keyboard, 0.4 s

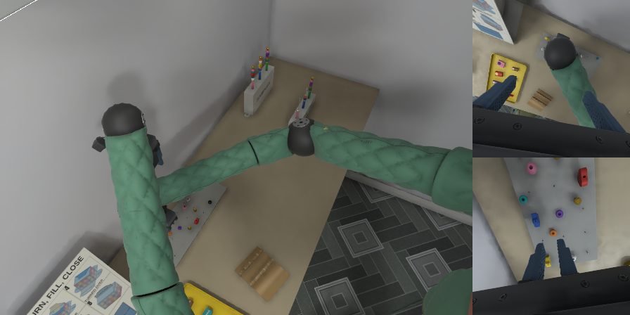R -277 1052 491, 1 100 0, 89 -1 -47, 21. L -247 702 464, 0 100 0, 33 0 94, 110. Base. Camera 1123, -2 80 60, 100 2 0

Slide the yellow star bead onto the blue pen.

R> a39 f22 s35
